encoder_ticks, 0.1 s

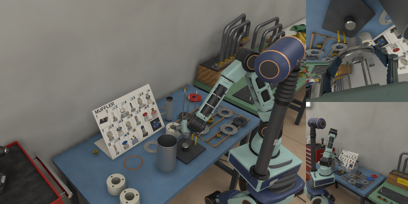R joints -39 22 38 128 -67 67 145, 328 276 170, 66 -26 -70, 38 93 1, 105. Torso joints 283. Base. Camera -637 945 1144, 74 -36 -57, -44 -90 0
1607,2298,2475,3508,1280,2809,3697,105,283,0,0,2048

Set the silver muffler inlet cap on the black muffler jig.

1597,2312,2472,3509,1276,2813,3717,97,283,0,0,2048
